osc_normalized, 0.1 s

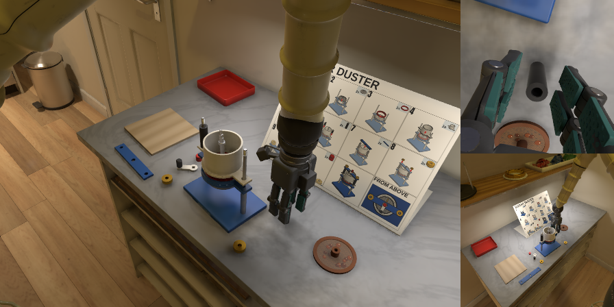R 513 -594 53, 0 0 -100, 86 -51 0, 44. Base. Camera -46 -654 680, 72 25 -65, 33 -94 0

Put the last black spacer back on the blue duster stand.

[0.001, 0.000, -0.005, 0.000, 0.000, 0.000, 0.22, 0.000, 0.000, 0.000]
